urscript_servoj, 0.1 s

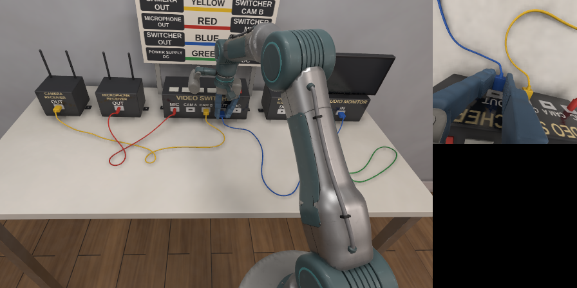R joints -35 43 74 3 61 13, 571 393 48, 0 6 -100, -35 94 6, 19. Torso joints 34. Base. Camera -204 184 637, 71 19 -68, 31 -95 5
servoj([-0.6103, 0.7474, 1.2890, 0.0556, 1.0705, 0.2312])
rq_move(200)
set_torso([0.034])
set_base([0.000, 0.000, 0.0000])

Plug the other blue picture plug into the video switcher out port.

servoj([-0.6075, 0.7502, 1.2828, 0.0558, 1.0744, 0.2286])
rq_move(255)
set_base([0.000, 0.000, -0.0002])
